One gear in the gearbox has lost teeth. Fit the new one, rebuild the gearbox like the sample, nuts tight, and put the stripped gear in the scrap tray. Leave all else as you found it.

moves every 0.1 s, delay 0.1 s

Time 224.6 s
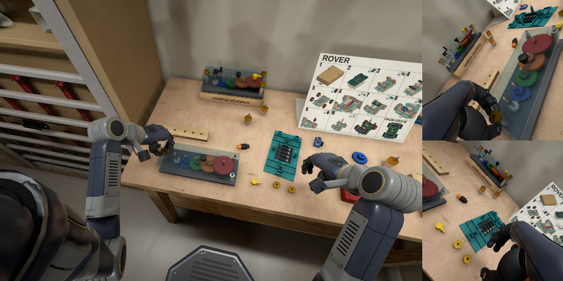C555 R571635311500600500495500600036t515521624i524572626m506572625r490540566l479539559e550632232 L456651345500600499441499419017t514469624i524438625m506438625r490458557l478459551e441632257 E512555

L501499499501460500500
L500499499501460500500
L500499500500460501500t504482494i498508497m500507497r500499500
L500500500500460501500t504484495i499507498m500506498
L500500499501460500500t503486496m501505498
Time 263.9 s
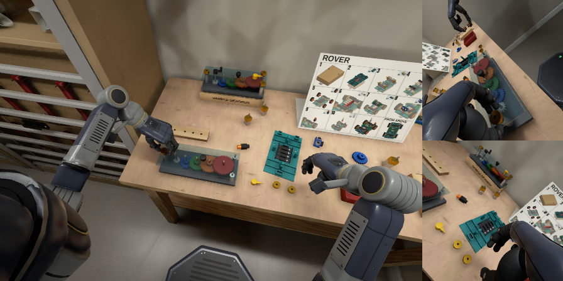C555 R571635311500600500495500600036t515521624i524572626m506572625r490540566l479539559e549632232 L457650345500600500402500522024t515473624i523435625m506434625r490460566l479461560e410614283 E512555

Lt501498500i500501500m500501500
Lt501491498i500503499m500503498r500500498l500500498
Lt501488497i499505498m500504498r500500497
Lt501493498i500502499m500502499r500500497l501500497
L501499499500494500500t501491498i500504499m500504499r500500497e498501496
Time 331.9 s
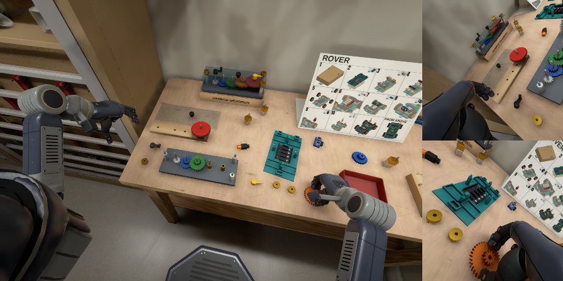C555 R588664311500600500521500598040t515519624i524574625m506574625r490541566l479539559e554630216 L425630353500600500439500421090t515506624i524401625m507401625r490460566l479461559e409619268 E512555

R499484500
R490482502500499500500
R480481505500498500500
R469482508500497500500
R462483510500496500500
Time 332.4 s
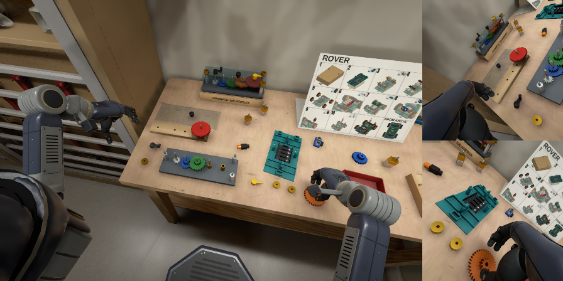C555 R582654312501600500519500598040t515519624i524574625m506574625r490541566l479539559e554631219 L425630353500600500439500421090t515506624i524401625m507401625r490460566l479461559e409619268 E512555

R460484510500496500500
R459485511500496501500
R459486511500496501500
R460487511500496500500
R459490511500495500500
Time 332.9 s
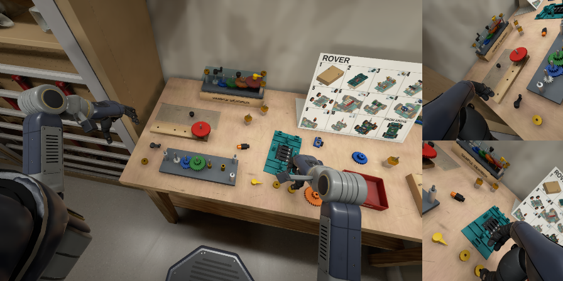C555 R559646319500600500512500599040t515519624i524574625m506574625r490541566l479539559e553632226 L425630352500600500439500421090t515506624i524401625m507401625r490460566l479461559e409619268 E512555

R457493511500494501500
R457494510500494501500
R457493510500495500500
R457494511500495500500
R457494512501495500500
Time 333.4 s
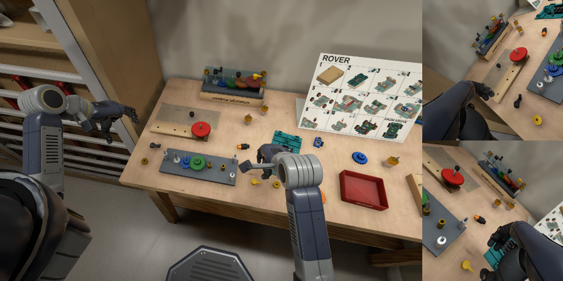C555 R535642325501600500501500600040t515519624i524574625m506574625r490541566l479539559e549632236 L425630352500600500439500421090t515506624i524401625m507401625r490460566l479461559e409619268 E512555

R458495512501495500500e481497519
R458497511500495501500
R457498511500496501500
R458499512501496500500
R457501511501496500500
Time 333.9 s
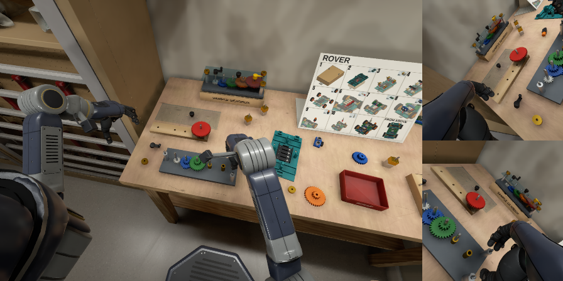C555 R511640333500600500492500600040t515519624i524574625m506574625r490541566l479539559e539630246 L425630352500600500439500421090t515506624i524401625m507401625r490460566l479461559e409619268 E512555

R458502509500497500500
R460502508500497501500
R465504508501497501500
R475509506
R486513502
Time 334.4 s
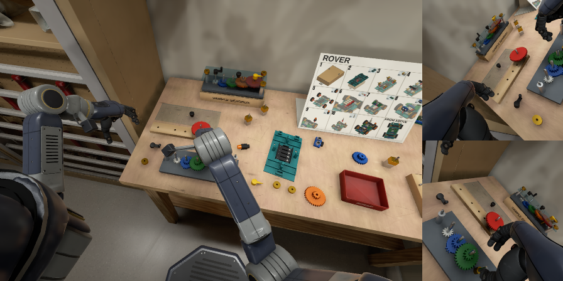C555 R489643338500600500486500599040t515519624i524574625m506574625r490541566l479539559e531626253 L425630352500600500439500421090t515506624i524401625m507401625r490460566l479461559e409619268 E512555

R493513500
R497512499
R500510499
R501508499
R501506499
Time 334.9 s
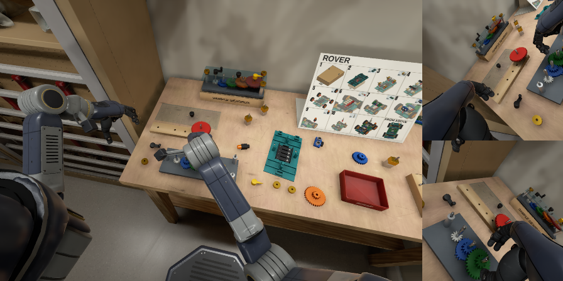C555 R486650339500600501486500599040t515519624i524574625m506574625r490541566l479539559e531627252 L425630352500600500439500421090t515506624i524401625m507401625r490460566l479461559e409619268 E512555

R502504499
R502502499
hold
hold
hold
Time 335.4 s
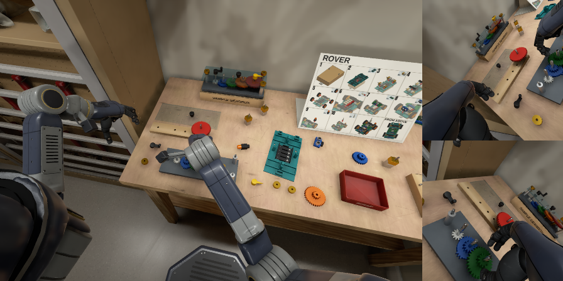C555 R486651339500600501487499599040t515519624i524574625m506574625r490541566l479539559e532627251 L425630352500600500439500421090t515506624i524401625m507401625r490460566l479461559e409619268 E512555

R500500499
R500502499
R501504498
R501505498
R501505498
R502506499
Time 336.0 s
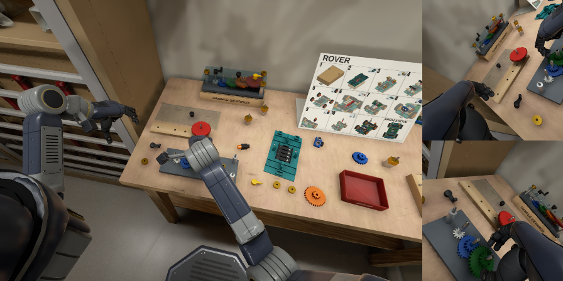C555 R486654339500600501486500599040t515519624i524574625m506574625r490541566l479539559e533627251 L425630352500600500439500421090t515506624i524401625m507401625r490460566l479461559e409619268 E512555

R502506499
R501505499
R501505499
R501505499
R500504499
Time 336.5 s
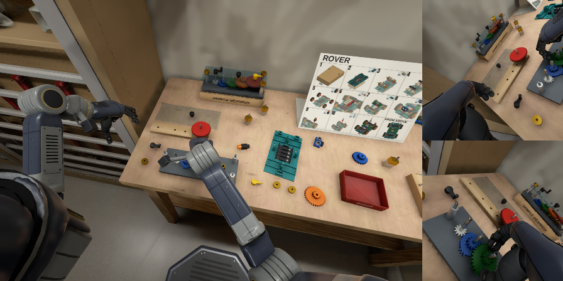C555 R486657339500600501486499599040t515519624i524574625m506574625r490541566l479539559e533628250 L425630352500600500439500421090t515506624i524401625m507401625r490460566l479461559e409619268 E512555

R500503499
R501502498
hold
hold
hold
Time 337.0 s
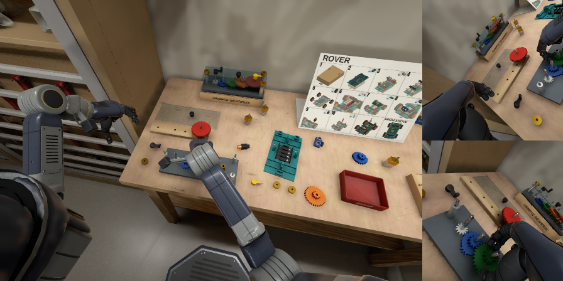C555 R486658339500600501487499599040t515519624i524574625m506574625r490541566l479539559e534628250 L425630352500600500439500421090t515506624i524401625m507401625r490460566l479461559e409619268 E512555

Rt500508500i500493500m500493500
Rt500511500i500489500m500489500
Rt500505500i500495500m500496500
Rt501506499i499502500m500502500r500500499
Rt501514496i499499498m500500498r500500497l500500497
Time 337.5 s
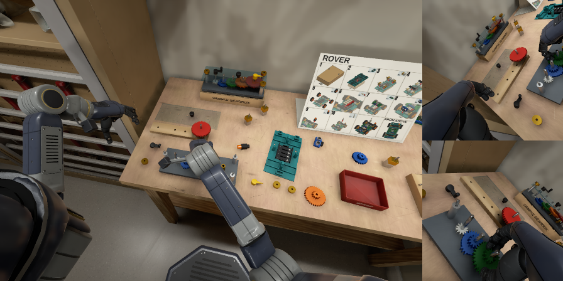C555 R486658339500600501486500599032t515522625i524568625m506568625r490541566l479539559e534628250 L425630352500600500439500421090t515506624i524401625m507401625r490460566l479461559e409619268 E512555

Rt502519495i499495498m500496498l501500497
R500499500500500500500r500500497
R500499501r500500497l501501498
Ri499496499l500500498
Rr500500497l500500498
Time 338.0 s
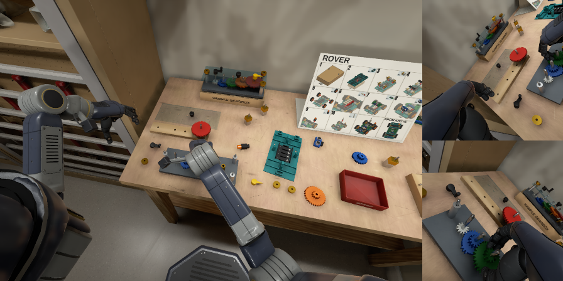C555 R486658338500600500486500599030t514523624i524568624m506568624r490541561l479540555e533628250 L425630353500600500439500421090t515506624i524401625m507401625r490460566l479461559e409619268 E512555

Rr500500497l500500498
Rl500501498
Rr500501497l500501498
Rl500501498
R500498501
R500496501r499501499l500501499
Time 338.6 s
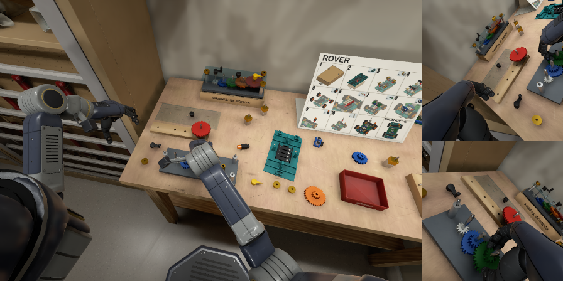C555 R486658338500600500486500599030t514523624i523568624m506568624r490541557l479541552e533628250 L425630353500600500439500421090t515506624i524401625m507401625r490460566l479461559e409619268 E512555

R500495501
R500493501r500501499
R500492501r500501499
R500493501
R500493500
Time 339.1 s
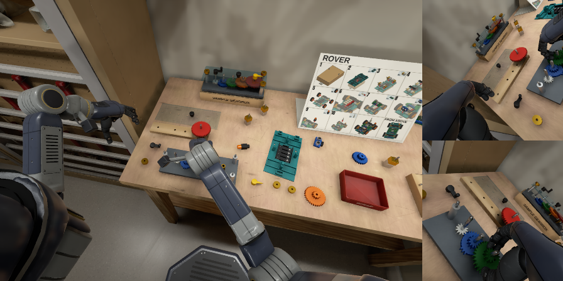C555 R486657338501600499486501599030t515523624i523568624m506568624r490542556l478542551e533628251 L425630352500600500439500421090t515506624i524401625m507401625r490460566l479461559e409619268 E512555

R500493500
R500493501
R500493501
R500492501
R500493501
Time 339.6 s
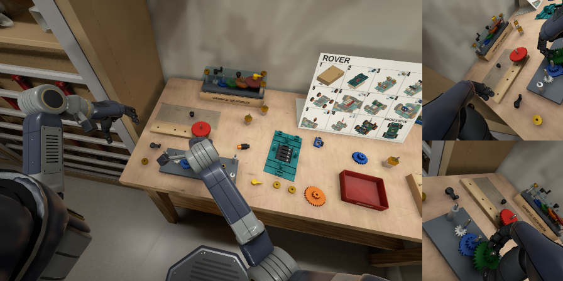C555 R486654338501600499486501599030t515523624i523569624m506568624r490543556l478542551e533627251 L425630352500600500439500421090t515506624i524401625m507401625r490460566l479461559e409619268 E512555

R500495501
R500496501
hold
hold
R500498500501499500500
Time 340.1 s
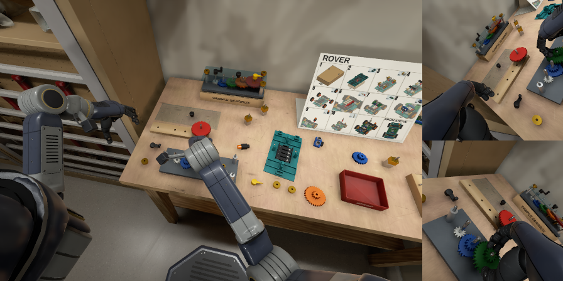C555 R486653338501600499486501599030t515523624i523569624m506568624r490543556l478542551e532627251 L425630352500600500439500421090t515506624i524401625m507401625r490460566l479461559e409619268 E512555

R501499500
R501501500501499501500
R501503501501498501500
R501505501
R501507500500499500500
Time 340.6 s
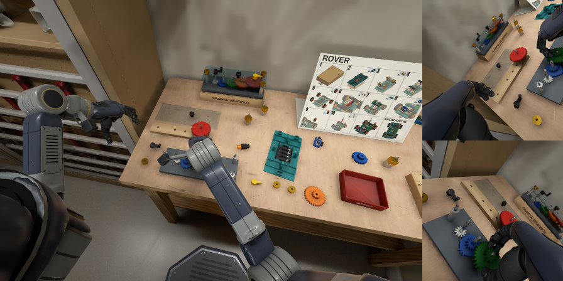C555 R486654339500600500484500599030t514523624i523568624m506568624r490543556l478542551e533628252 L425630353500600500439500421090t515506624i524401625m507401625r490460566l479461559e409619268 E512555

R501508501
R500505501
R500504500
R501505500
R500506500
